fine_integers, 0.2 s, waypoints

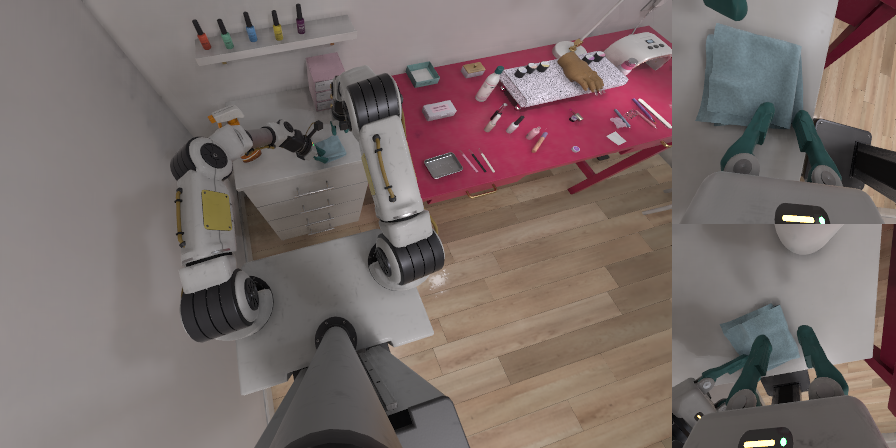R 598 -196 72, 17 0 -98, 0 -100 0, 30. L 538 -112 22, -1 -64 -77, -100 -4 4, 22. Camera -2 -15 722, 35 -10 -93, -26 -96 0
59846,-19637,7155,31257,-64,2743,2960,53795,-11178,2195,18551,-17608,6288,2163

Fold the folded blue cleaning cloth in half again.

59846,-19640,7150,31257,-64,2742,2960,53848,-11150,2195,18543,-17534,6192,2163
